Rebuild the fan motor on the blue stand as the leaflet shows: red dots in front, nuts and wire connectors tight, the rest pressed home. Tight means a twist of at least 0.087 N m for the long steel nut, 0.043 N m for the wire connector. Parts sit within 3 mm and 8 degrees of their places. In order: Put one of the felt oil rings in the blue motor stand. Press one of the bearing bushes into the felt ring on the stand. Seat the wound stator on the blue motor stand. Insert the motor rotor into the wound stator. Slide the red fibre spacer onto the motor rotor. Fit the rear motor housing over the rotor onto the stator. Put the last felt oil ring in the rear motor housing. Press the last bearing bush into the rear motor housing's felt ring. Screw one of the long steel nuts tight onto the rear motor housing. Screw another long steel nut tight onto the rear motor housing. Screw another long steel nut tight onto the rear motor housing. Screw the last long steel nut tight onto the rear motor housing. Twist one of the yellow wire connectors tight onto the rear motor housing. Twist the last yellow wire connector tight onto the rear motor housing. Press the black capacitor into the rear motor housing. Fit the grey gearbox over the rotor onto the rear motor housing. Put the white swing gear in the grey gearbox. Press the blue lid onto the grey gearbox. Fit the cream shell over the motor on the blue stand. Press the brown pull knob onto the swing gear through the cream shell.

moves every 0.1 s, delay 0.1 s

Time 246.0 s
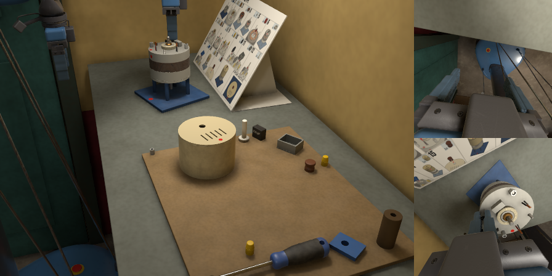C531 R470594559500600500496500400009e438523487 L396607524500600500528500404094e318544506

R501500501500553500500
R501500501500553500500
R501500501500554500500
R501500501500554500500
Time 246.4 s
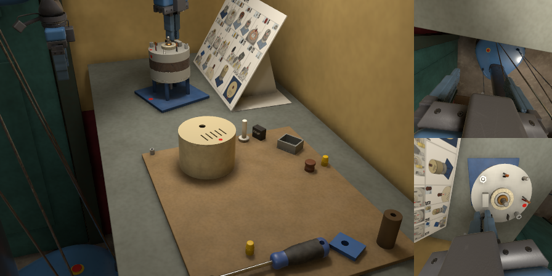C531 R470594559500600500431500427009e438523487 L396607524500600500528500404094e318544506

R501500501500553500500
R501500501500550500500
R501500501500531500500
R501500501500510500500
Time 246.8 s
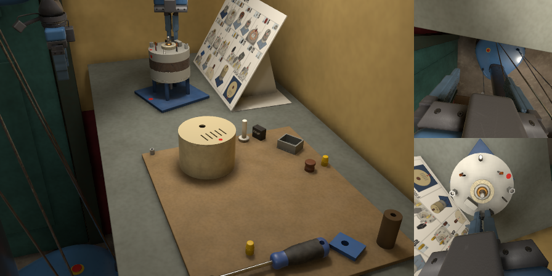C531 R470594559499600500400499509009e438523487 L396607524500600500528500404094e318544506

hold
R501500501500500500500
hold
R500500500
hold
